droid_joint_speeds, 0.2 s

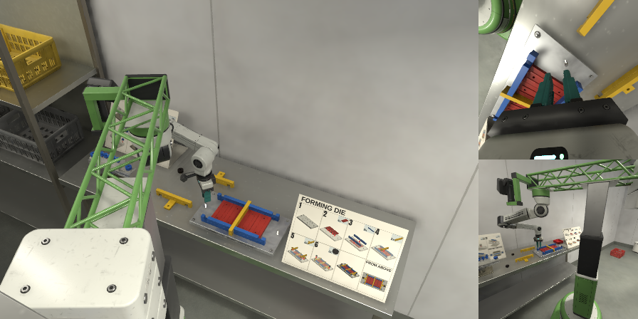R joints -24 77 122 134 -57 -77 -49, 491 -153 105, 0 -1 -100, 94 35 -1, 23. Torso joints 602. Base. Camera -844 -316 1475, 76 1 -65, 0 -100 -1

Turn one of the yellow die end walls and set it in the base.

[-0.27, 0.37, 0.25, 0.04, -0.05, 0.39, 0.84, 0.76, 0.000, 0.000, 0.000, 0.00]
